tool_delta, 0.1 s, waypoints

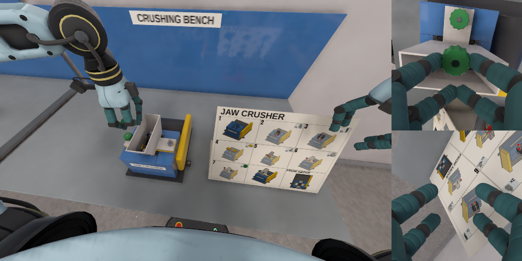R 355 236 174, 1 100 0, -42 0 91, 36, tips 19 -26 131, 19 26 131, -19 26 131, -19 -26 131. L -186 287 256, -1 100 0, 2 0 100, 22, tips 19 18 131, 19 -20 131, -19 -5 127, -19 6 126. Camera 550, 0 80 61, 100 0 0

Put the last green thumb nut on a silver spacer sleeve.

R500500500500500500501t500500501i500500500m500500500r500501500 L436494498500498500486t500486495i500525490m500509495r500491496
